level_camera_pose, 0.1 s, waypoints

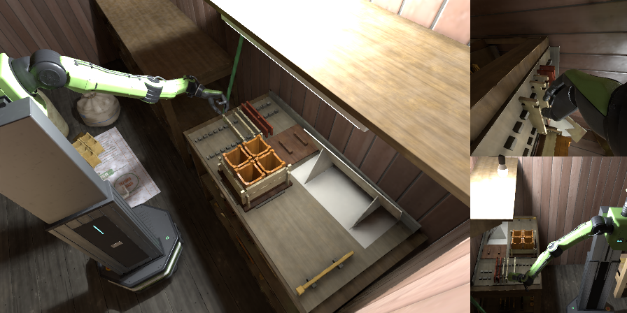R -138 969 1026, 41 60 -69, 87 -2 50, 14, tips 15 33 124, 24 62 125, 6 61 125, -10 40 66. Base. Camera 1054, -6 80 60, 100 8 0
R466742507541560431587498550014t500500500i500500500m500500500r500500500 B500500500

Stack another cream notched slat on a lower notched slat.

R465744507541561432586497550013m500501500r500499498 B500500501
